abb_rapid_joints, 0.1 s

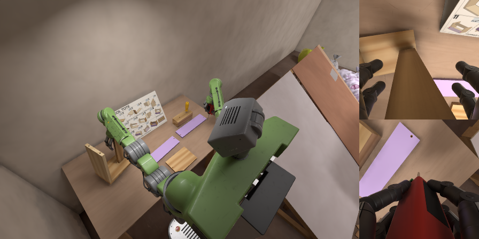R joints 39 10 87 14 54 -141 154, 465 -517 227, 1 -4 -100, -75 -66 2, 21, tips 19 -18 145, 18 19 146, -18 16 145, -18 -16 145. L joints -2 59 32 6 43 -121 139, 698 170 213, -1 -2 -100, 10 -99 2, 105, tips 19 61 147, 18 -60 146, -18 -61 147, -18 60 147. Torso joints 722. Base. Camera -35 359 1158, 47 -49 -74, -70 -71 3
T_ROB_R: MoveAbsJ [39.1,10.2,87.2,14.4,53.7,-141.4,154.1], vmax, fine, tool0;
T_ROB_R: g_MoveTo 20.6;
T_ROB_R: Set_thumb [18.6,-18.0,145.4];
T_ROB_R: Set_index [18.4,18.6,146.0];
T_ROB_R: Set_middle [-18.4,16.2,145.4];
T_ROB_R: Set_ring [-18.4,-16.4,145.4];
T_ROB_L: MoveAbsJ [-1.9,59.2,32.0,6.2,42.8,-121.2,139.3], vmax, fine, tool0;
T_ROB_L: g_MoveTo 104.8;
T_ROB_L: Set_thumb [18.5,60.5,146.8];
T_ROB_L: Set_index [18.4,-60.3,146.4];
T_ROB_L: Set_middle [-18.4,-60.5,146.6];
T_ROB_L: Set_ring [-18.4,60.3,146.8];
Set_torso [722.4];
Set_base [0.0,0.0,0.0];

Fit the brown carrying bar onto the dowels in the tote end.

T_ROB_R: MoveAbsJ [39.1,10.5,87.0,14.2,53.7,-141.4,154.2], vmax, fine, tool0;
T_ROB_R: g_MoveTo 6.0;
T_ROB_R: Set_thumb [15.7,16.1,125.4];
T_ROB_R: Set_index [26.4,-30.4,113.0];
T_ROB_R: Set_middle [-11.4,-31.7,106.4];
T_ROB_R: Set_ring [-11.4,31.6,107.4];
T_ROB_L: MoveAbsJ [-2.1,59.6,30.8,6.4,42.3,-120.7,139.4], vmax, fine, tool0;
T_ROB_L: g_MoveTo 105.2;
T_ROB_L: Set_thumb [18.5,60.6,146.8];
T_ROB_L: Set_index [18.4,-60.7,146.3];
T_ROB_L: Set_middle [-18.4,-60.3,146.2];
T_ROB_L: Set_ring [-18.4,61.3,146.8];
Set_base [-0.1,0.1,0.0];
